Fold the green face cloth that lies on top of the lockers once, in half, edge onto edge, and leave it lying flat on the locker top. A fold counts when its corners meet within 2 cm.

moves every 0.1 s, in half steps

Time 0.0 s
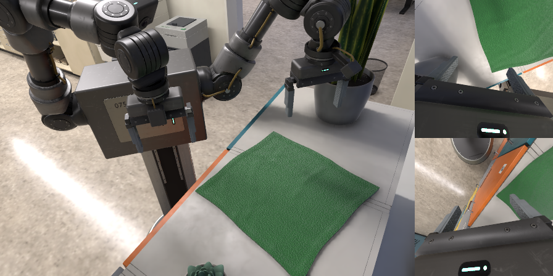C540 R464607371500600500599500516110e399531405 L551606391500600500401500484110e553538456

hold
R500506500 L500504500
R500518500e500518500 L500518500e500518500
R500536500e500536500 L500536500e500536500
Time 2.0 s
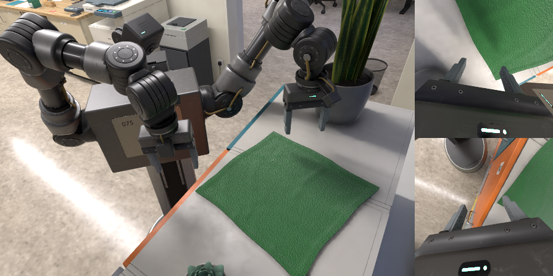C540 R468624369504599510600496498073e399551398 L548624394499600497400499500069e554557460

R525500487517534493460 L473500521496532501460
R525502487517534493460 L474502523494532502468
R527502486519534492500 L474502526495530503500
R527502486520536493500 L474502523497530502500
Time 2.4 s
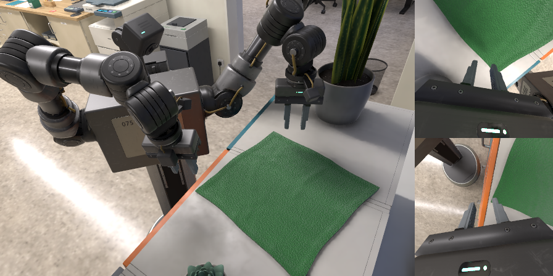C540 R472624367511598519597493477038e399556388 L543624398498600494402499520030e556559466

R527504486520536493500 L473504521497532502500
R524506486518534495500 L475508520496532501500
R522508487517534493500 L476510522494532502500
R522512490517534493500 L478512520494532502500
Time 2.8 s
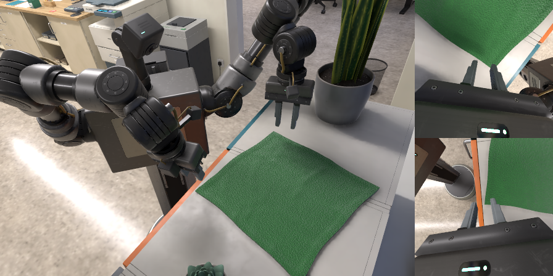C540 R478626363522593528586494450030e398562379 L538626402495599491410499544030e558561471

R522516490519534492500 L479516519495532503500
R519520489519534492500 L480522514497532502500
R515524490517534493500 L484526511497530502500
R510522493515528494500 L489524508496526501500
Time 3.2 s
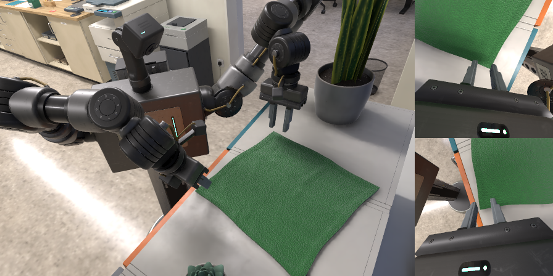C540 R481630361534588533572498431030e394570369 L534631405492599490421500562030e563566474

R506518498512522496500 L493520507497520502500
R504510499 L496512505498510501500
R503504500502504499500
hold
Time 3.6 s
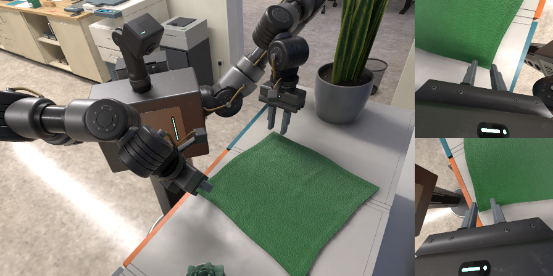C540 R482632361537586534567500426030e391573364 L534633406490599489426500567030e565568475

L499498498500500500500
hold
hold
R500502500 L500502503
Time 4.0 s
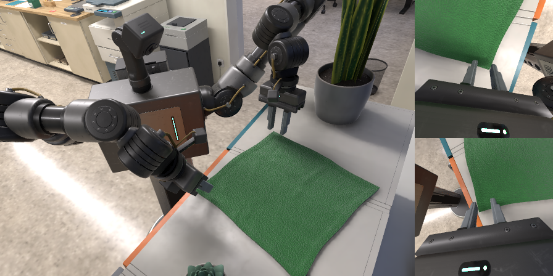C540 R482632361537586534567500426030e391573364 L533633406490599489426500567030e565568475

R500516500 L501516502
R499530498 L501530502
R499534498 L500532500
R500526500 L499526498
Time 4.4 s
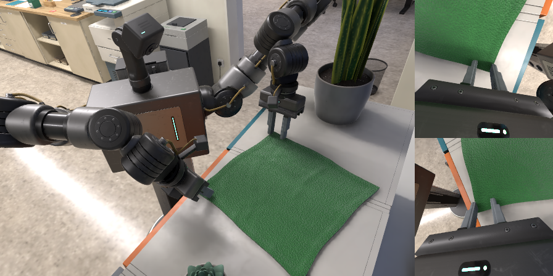C540 R482637361537586534567500426030e391575362 L534638406490599489426500567030e567570474

R501516502 L499514498
R501512502500500500490 L498508501500500500490
R503510498 L503508498
R505510494501500502490 L508508494500500500490
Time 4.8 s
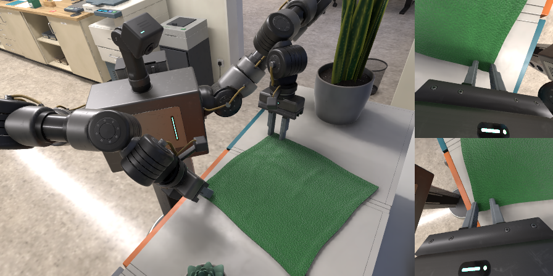C540 R482637361538586534567499426021e391576362 L534638406491599489426500567020e568571473

R509508491500500503490 L510508493500500500490
R509508489500500503490 L511506492501500502490
R511508488498502501492 L512506489503500500490
R509508489500502500495 L510506490502500499494
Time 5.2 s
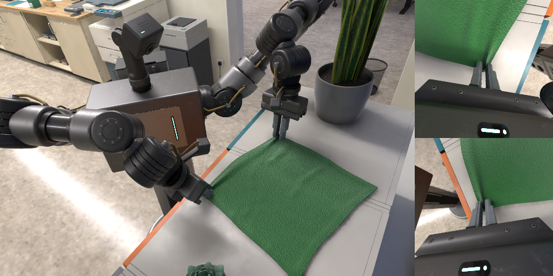C540 R484637359538586533567499425005e393576362 L535638405490599490426500567010e568571472

R507508493 L505506494500500500495
L503506498500500500495
hold
L503506498
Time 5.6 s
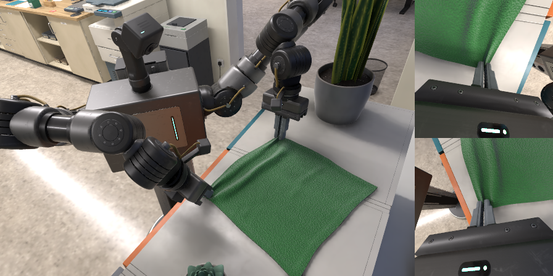C540 R484637359538586534567500425005e393577362 L535638404491599489426500567005e568570472

R503508498500500503490
hold
L503506498500500500490
R500508497500500500500
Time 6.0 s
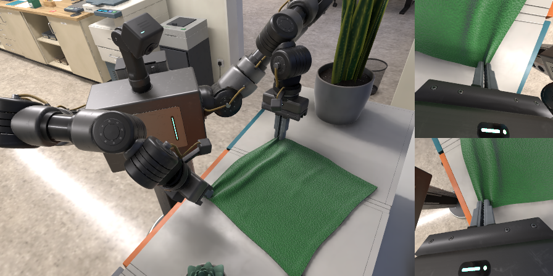C540 R484637359538586534567500425004e394576362 L535638404491599489426500567005e568570472

hold
hold
R495490506497500502500 L495488506500500497500
R489470515494500502500 L489468515499502496500
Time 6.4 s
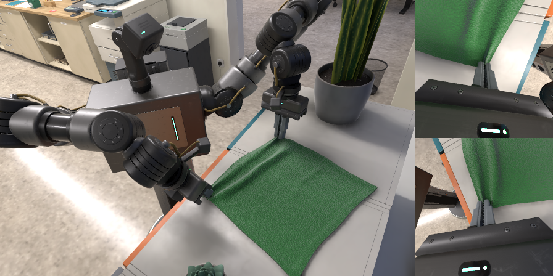C540 R484636359538587533567499425004e393576363 L535637405492599489426501567004e567570473

R479440527490502500500 L479438527497504492500
R470418533487502499500 L471416535496504488500
R468404535484502499500 L468402535494504485500
R475404530484502499500 L473402528494504485500
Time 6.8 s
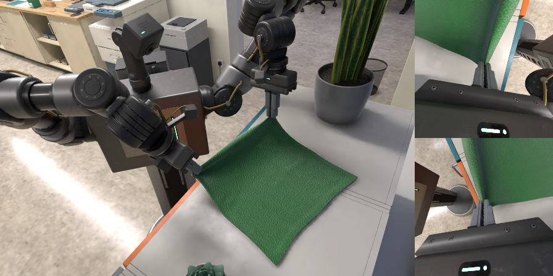C540 R478620366539589524565492425004e387566370 L530620411500599486428510569004e556563481

R484418519487502499500 L484416519496504488500
R492436510490502500500 L492436510499504491500
R498464504 L498462504498502494500
R500486500
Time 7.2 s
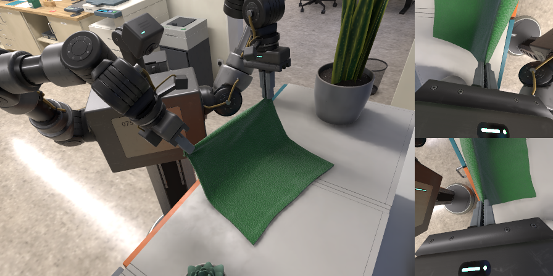C540 R477609368540590518565487425004e384558379 L528609413504599484430514570004e544556486

R500500500
hold
hold
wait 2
R500500497 L500500497
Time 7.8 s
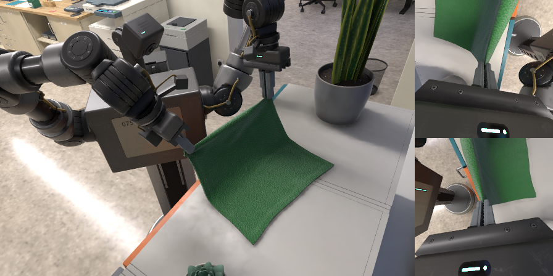C540 R477609368539590519565487425004e384558379 L528609413505599484430515570004e543556487

R510506483496500498500 L511506485499502496500
R525512466492502499500 L524512468497502492500
R543522443486504498500 L541524444495504489500
R558530423482504498500 L555532425494506485500
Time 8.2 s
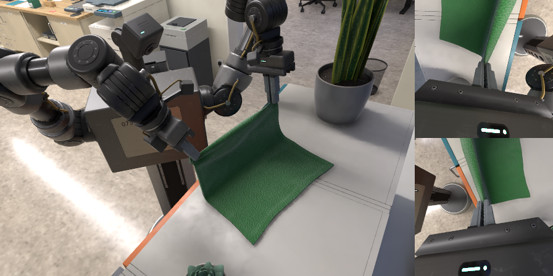C540 R480610364540590516564484425004e389559379 L531610409508598483431518570004e544555482

R564540414479504498500 L564542416492506481500e536502426
R564546414479504498500 L562548418491506480500e547512421
R559556420478504496500 L558558423491506480500e547516424
R553562429479504495500 L551564430492506481500
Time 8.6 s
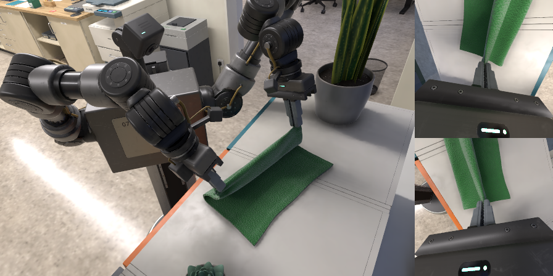C540 R494620345542591501562472426004e404565378 L544620391520595477438530572004e552556467

R540564443481504497500 L540564445493506483500
R529558458484504499500 L530558462494504485500
R521546473489504498500 L520546476495504489500
R514534485492502499500 L512534486495502493500
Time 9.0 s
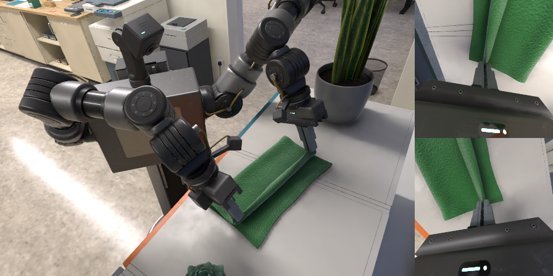C540 R501632336543590491560464428004e411572375 L551632382528592473443539573004e556558457

R507518493 L505518494497502495500
R502506499497500500500
hold
hold
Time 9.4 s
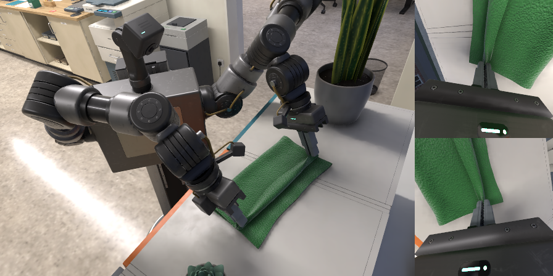C540 R502634335543589489560462429004e412573375 L552634381530591472445541573004e557559456

R499500498
R498492501499500498500 L500494503
R495476503497500495500 L496482505
R490454510495500493500 L489466512
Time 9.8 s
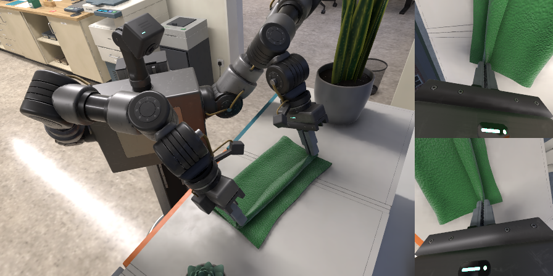C540 R502632335544589488559461429004e411572375 L552633382530591472445541573004e557558457

R483436514495500493500 L481454518
R481436518494500495500 L480454521
R486452515494500495500 L484464516
R498478501495500493500 L496484505
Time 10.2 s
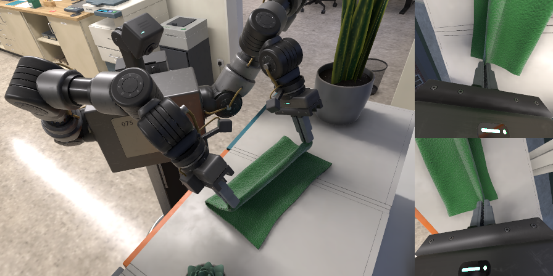C540 R498621339548586485557456431004e405566378 L548625385530591472445541573004e552556462

R515506482495500493500 L510504490
R525530470497500495500 L520524479
R530546467 L521536478
R526552474 L517538483
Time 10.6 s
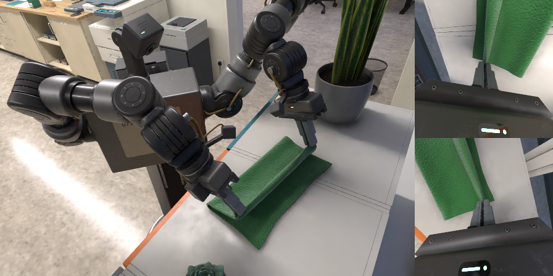C540 R503625334551585484556453432004e407569375 L551628382530591472445540573004e554557459

R517548483 L512534489500500500500
R509536491 L505528494
R503524493 L503518498
R501514494 L502510499
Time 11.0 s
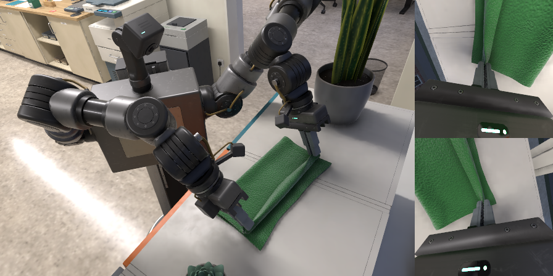C540 R505633332551584483556453432004e410574372 L553634381530591472444540573004e557559456

hold
hold
hold
R502498499500500500520 L502498499500500500520
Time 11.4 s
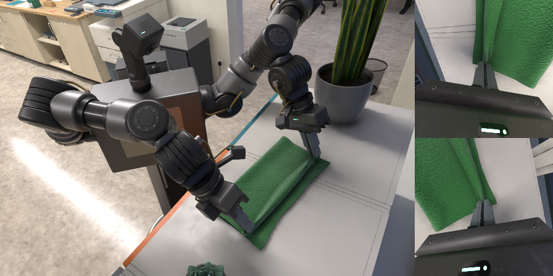C540 R505634331551584483556453432004e410574372 L553634381530591472444540573004e557559456

R504494495500500500530 L504496495500500500529
R507490493 L507490493
R507484493 L509482491
R500468500 L504466495
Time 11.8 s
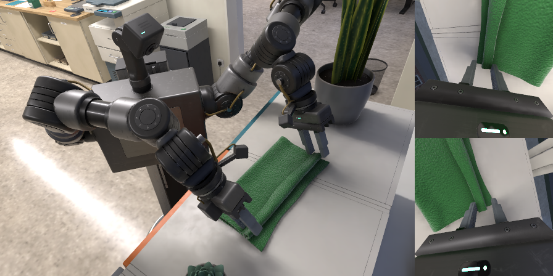C540 R507631330551585484556453432034e412575373 L555632379529591472444540573033e557559456

R488452511 L500452500
R470438523 L495442503
R455438537 L493438505
R442442546 L492442506
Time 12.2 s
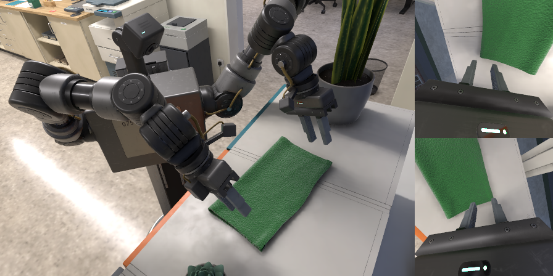C540 R500620335551584483556453432034e407568376 L554621380529591472444540573033e552555459

R438452548 L492450506
R443462545500500500500 L493462505
R455472537 L497472502
R473484521 L500484503
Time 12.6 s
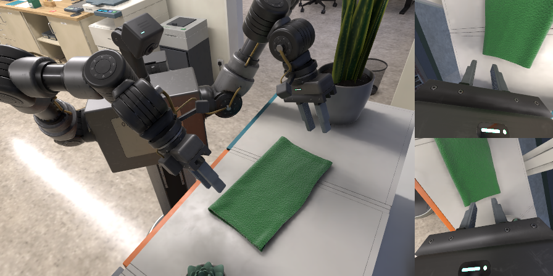C540 R490613343551584483555452432034e394560380 L553613381530591472444540573033e548553461

R490494507
hold
hold
hold
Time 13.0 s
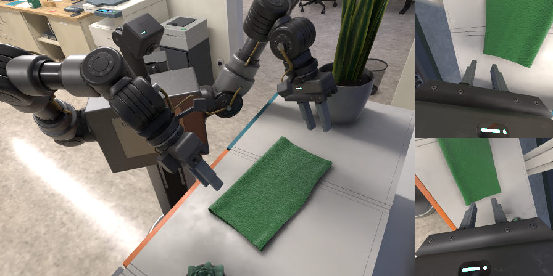C540 R490613344551584483556453432034e392559380 L553613381530591472444540573033e548553461

hold
hold
hold
hold
hold
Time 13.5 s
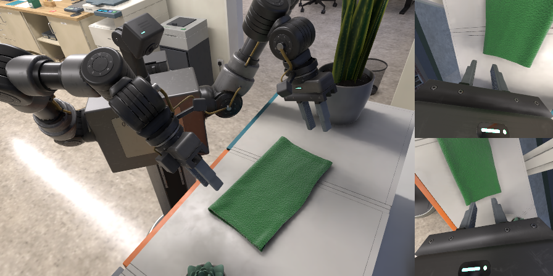C540 R490613344551584483556453432034e392559380 L553613381530591472444540573033e548553461

hold
hold
hold
hold
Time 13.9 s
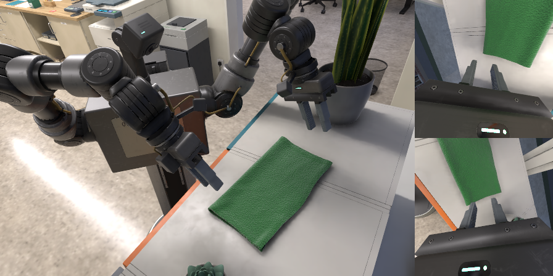C540 R489613344551584483556453432034e392559380 L553613381530591472444540573033e548553461

hold
hold
hold
hold
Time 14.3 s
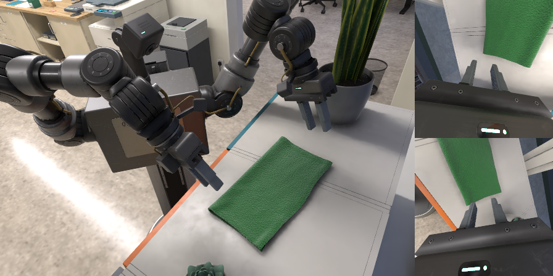C540 R490613344551584483556453432034e392559380 L553613381530591472444540573033e548553461

done
